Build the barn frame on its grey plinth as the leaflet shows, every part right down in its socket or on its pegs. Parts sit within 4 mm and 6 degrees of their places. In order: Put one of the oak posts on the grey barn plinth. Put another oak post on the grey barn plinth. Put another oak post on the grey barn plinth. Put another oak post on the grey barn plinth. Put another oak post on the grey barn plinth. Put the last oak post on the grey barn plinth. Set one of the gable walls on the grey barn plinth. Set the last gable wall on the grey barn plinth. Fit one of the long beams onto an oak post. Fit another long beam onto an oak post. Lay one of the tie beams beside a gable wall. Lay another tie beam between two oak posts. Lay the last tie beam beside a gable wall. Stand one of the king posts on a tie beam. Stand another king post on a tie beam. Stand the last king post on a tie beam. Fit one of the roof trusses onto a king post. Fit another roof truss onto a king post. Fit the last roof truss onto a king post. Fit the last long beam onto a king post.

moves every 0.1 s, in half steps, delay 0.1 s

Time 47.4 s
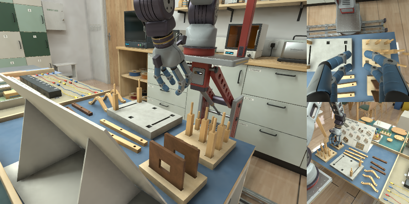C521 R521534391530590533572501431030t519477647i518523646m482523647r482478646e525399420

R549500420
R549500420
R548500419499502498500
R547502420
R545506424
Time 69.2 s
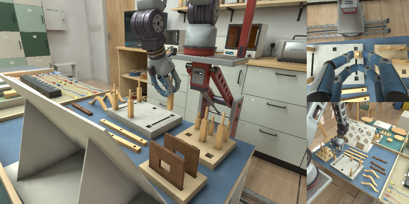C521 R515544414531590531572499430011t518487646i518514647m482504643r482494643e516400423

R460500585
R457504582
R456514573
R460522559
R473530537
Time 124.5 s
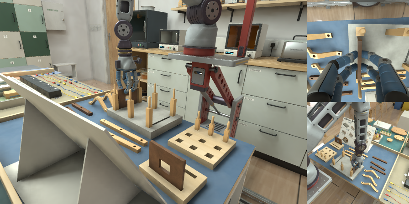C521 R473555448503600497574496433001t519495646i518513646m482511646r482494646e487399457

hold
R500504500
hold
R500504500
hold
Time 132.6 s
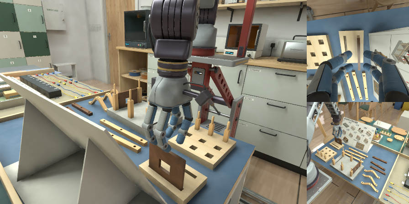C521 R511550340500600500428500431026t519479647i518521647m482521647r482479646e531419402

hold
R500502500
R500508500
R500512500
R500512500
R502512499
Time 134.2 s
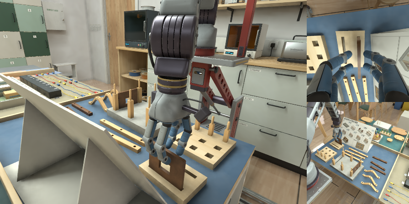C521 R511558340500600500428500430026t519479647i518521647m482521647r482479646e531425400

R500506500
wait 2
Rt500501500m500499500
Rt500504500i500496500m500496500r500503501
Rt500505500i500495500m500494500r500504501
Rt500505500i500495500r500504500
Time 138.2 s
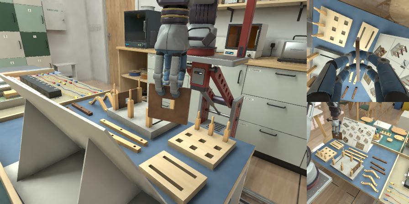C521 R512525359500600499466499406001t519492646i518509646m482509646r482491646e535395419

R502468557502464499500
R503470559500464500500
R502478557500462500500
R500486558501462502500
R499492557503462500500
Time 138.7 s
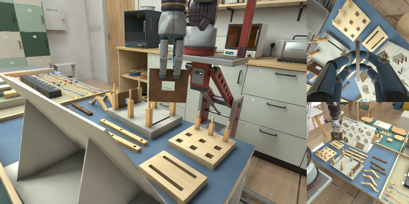C521 R513518374500600499500499400001t519492646i518509646m482509646r482491646e536385431

R500494558502462499500
R499494557500464500500
R497496558500464500500
R497498558500462500500
R497498558502462499500
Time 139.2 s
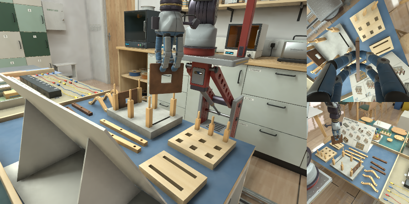C521 R512517389500600500533500405001t519492646i518509646m482509646r482491646e536379440

R499498557503462500500
R497500558501462502500
R497500561500464500500
R496504557500464500500
R497516548500466500500
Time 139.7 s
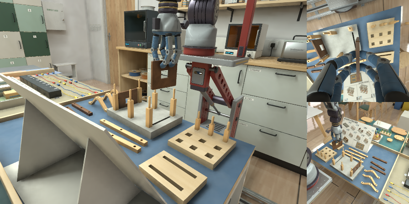C521 R512517405500600500562500422001t519492646i518509646m482509646r482491646e536374448

R498542532500476500500
R499570518
R499590506
R501596502501500502500
R500598500
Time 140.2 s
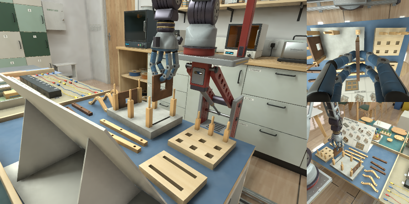C521 R511532411500600500572500431001t519492646i518509646m482509646r482491646e530380441

R502596499
R500576500
R502550499
R500522500
R500508500
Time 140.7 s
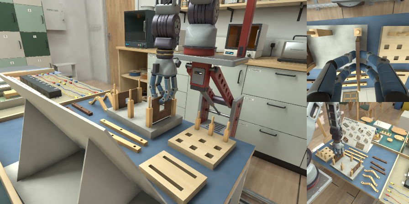C521 R511552411500600500573500431001t519492646i518509646m482509646r482491646e521395426

hold
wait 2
R501500502
hold
R501502502
hold
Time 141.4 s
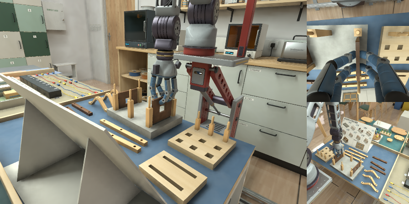C521 R511552411500600500572500431001t519492646i518509646m482509646r482491646e520396425

R500502500
R500502500
R500504500
hold
R500504500
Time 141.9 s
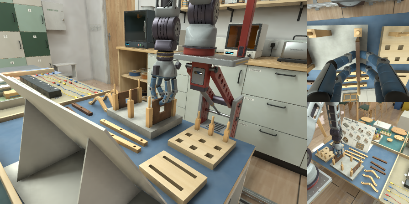C521 R512553411500600500572500431001t519492646i518509646m482509646r482491646e520397424

hold
R500504500t500524487m499464476r499535476
R500504500
R500504500
R500504500
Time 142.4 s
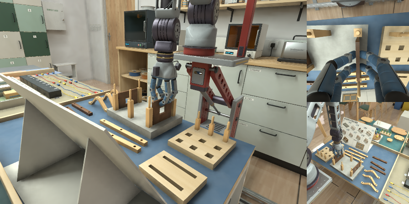C521 R512554411500600500573500431001t519492646i518509646m482509646r482491646e520398424

hold
R498504501
hold
R500504500
R502504499
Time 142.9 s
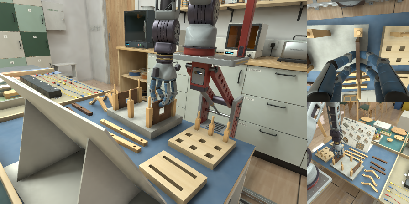C521 R511555411500600500573500431001t519492646i518509646m482509646r482491646e519399423

R500504500
R500502500
R500502500
R500504500
R500504500
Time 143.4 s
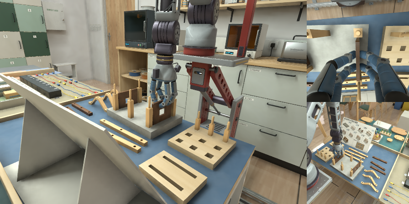C521 R512556411500600500572500431001t519492646i518509646m482509646r482491646e519399423

R499504498
R499504498
R500504500
hold
R500504500
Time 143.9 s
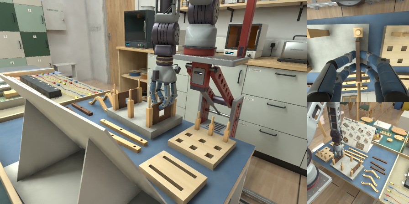C521 R511557411500600500572500431001t519492646i518509646m482509646r482491646e518400422

hold
R500504500
R500504500
hold
R500504500
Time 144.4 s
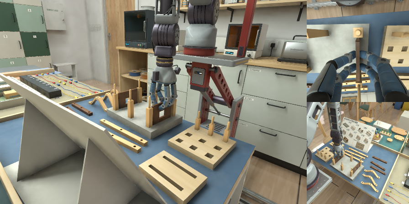C521 R511558411500600500573500431001t519492646i518509646m482509646r482491646e518401421

hold
R500504500
R500504500
R500506500
R500500500
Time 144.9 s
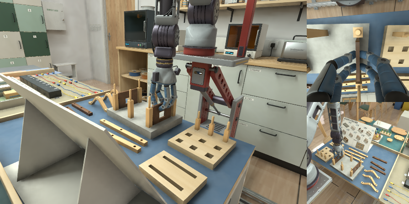C521 R511558411500600500572500431001t519492646i518509646m482509646r482492646e518402421

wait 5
Rt500513494i499481491m499480490r499520490
Rt500499500i500499500m500499500r500501500
Ri500501500m500501500r500499500
hold
Rt500500499i500500499m500500499r500500499
Rt500499500i500500499m500500499
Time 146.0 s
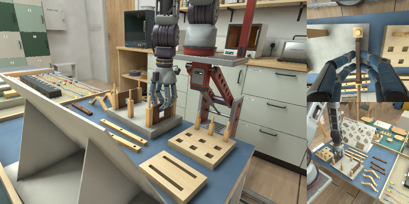C521 R511558411500600500573500431006t519490646i518511646m482511647r482489647e518402421

Rt500495500i500504500m500504500r500496500
Rt500490500i500509500m500510500r500490500
Rt500489500i500513501m500513500r500487500
Ri500508500m500509500r500491500
Rm500504500
Rr500499500
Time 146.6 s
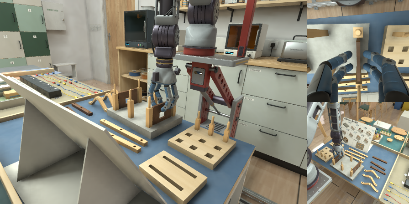C521 R511558411500600500573500431028t519478646i518522646m482522646r482478646e518402421

hold
hold
R498476501
R498450501
R501424502
R500416500
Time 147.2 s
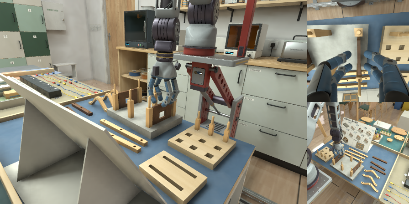C521 R511552411499600500572501431029t519477646i518522646m482523646r482477646e520397424

R495418497499504498500
R485436491499510498500
R475462481502522499500
R466482476502530499500
R459496474500536500500
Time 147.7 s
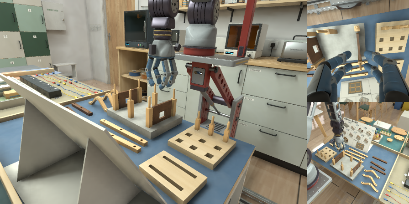C521 R508536408500600500565500424029t519477646i518522646m482523646r482477646e526384437

R458500472500536500500
R458502469500536500500
R457502471500536500500
R456502473500536500500
R455502472500536500500
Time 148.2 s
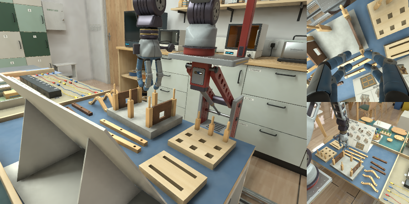C521 R497535401500600500537500407029t519477646i518522646m482523646r482477646e521387435

R457502471500536503500
R457504471501536502500
R458502472500536500500
R458502472500536500500
R459500471498536501500
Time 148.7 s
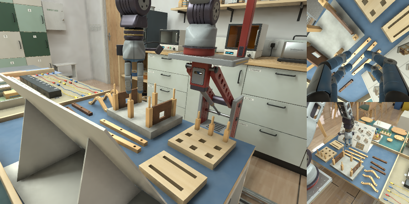C521 R486536394500600500505500400029t519477646i518522646m482523646r482477646e516392433

R459502471498536501500
R463506476500536500500
R466516476500536500500
R474534483500536500500
R480548488498536501500
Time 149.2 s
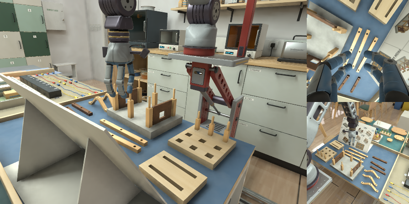C521 R476538387500600500473500404029t519477646i518522646m482523646r482477646e511398430

R487560490498536501500
R490562490500536500500
R491570492500532500500
R492574496500526500500
R494584499498516501500
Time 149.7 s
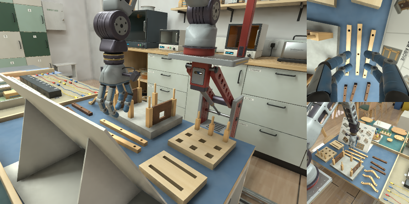C521 R473555385500600500445500417029t519477646i518522646m482523646r482477646e504410423

R497588500
R502574499
R502550499500500500500
R503522500
R500508500
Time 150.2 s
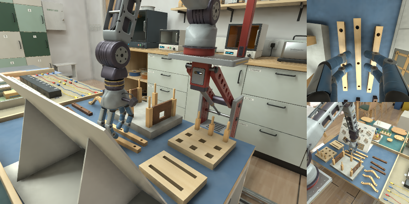C521 R472572385500600500441500419029t519477646i518522646m482523646r482477646e499424417

hold
hold
R500500500
R502504499
R503508495
R503510495
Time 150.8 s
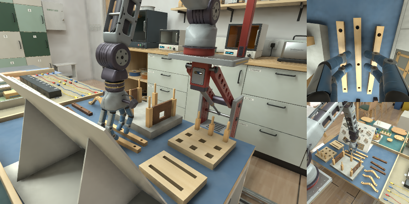C521 R473573384500600500441500419029t519477646i518522646m482523646r482477646e499425417

R502510496
R500510500
R500510500
R501508502
R500508500
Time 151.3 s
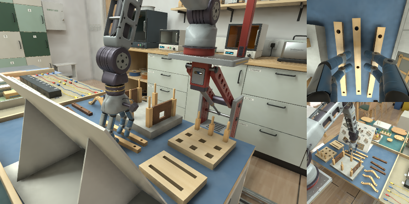C521 R473576384500600500441500419029t519477646i518522646m482523646r482477646e499428416

R500506500
R500506500
R500504500
R500504500
R500504500
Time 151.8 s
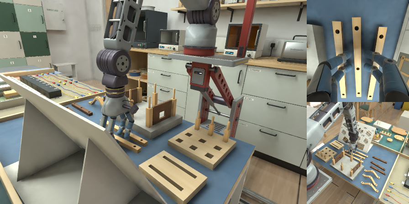C521 R473577384500600500441500419029t519477646i518522646m482523646r482477646e499429416

R500504500
R500504500
R500504500
hold
R499502498
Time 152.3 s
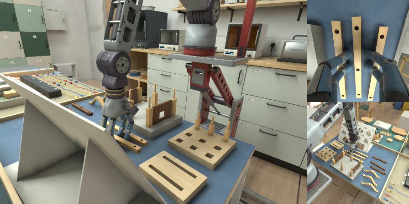C521 R473578384500600500441500419029t519477646i518522646m482523646r482477646e498430415

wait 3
Rt500502500i500499500m500498500r500502500
Rt500504500i500496500m500495500r500505500
hold
Rt500504500m500495500r500505500
Rt500504500i500496500m500495500r500505500
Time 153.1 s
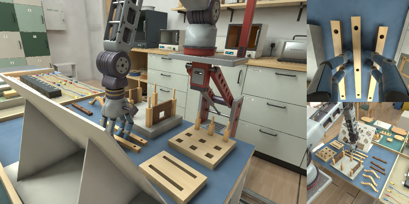C521 R473578384500600500441500419023t519480646i518520646m482519646r482481647e498430415

Rt500504500m500495500r500505500
Rt500504500i500496500m500495500r500505500
Rt500504501i500496501m500500499r500500499
Rt500501500i500499500m500497499r500503499
Rt500511495i500484493m500482492r500518492
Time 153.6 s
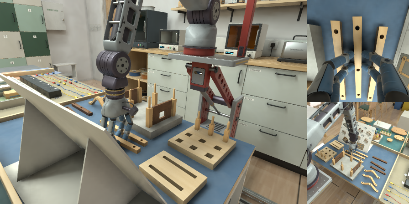C521 R473578384500600500441500419015t519485647i518516647m482516647r482484647e498430415

Rt500520489i500471484m500468484r500531484
Rt500526485i500464478m500462477r500538477
Ri500465479m500463478r500536478
Rt500524487
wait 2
R501496502
R501494502
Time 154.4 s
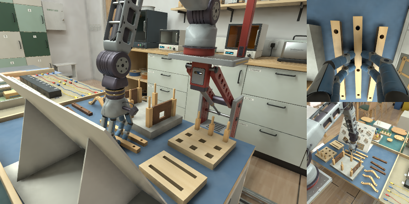C521 R473578384500600500441500419011t519487646i518515646m482514646r482487646e498430415

R501488502
R500486500
R500482500
R500478500
R500464500
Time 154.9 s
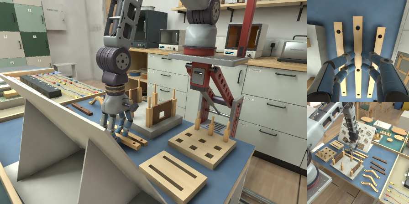C521 R473575384500600500441500419011t519487646i518515646m482514646r482487646e499428416

R500450500
R500426497
R502410496
R500400497
R500402500
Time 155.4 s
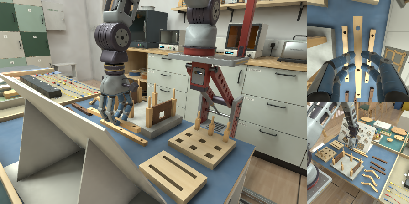C521 R473557383500600500441500419011t519487646i518515646m482514646r482487646e503415420

R502402503
R505406506
R515422519
R524442534500502500500
R537470557502504499500
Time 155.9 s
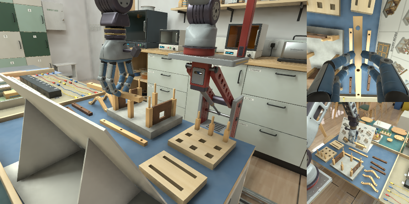C521 R475535386500600500441500419011t519487646i518515646m482514646r482487646e510398430

R548490574502506499500
R554500582
R557500582500504500500
R557500582500506500500
R559500581500506500500
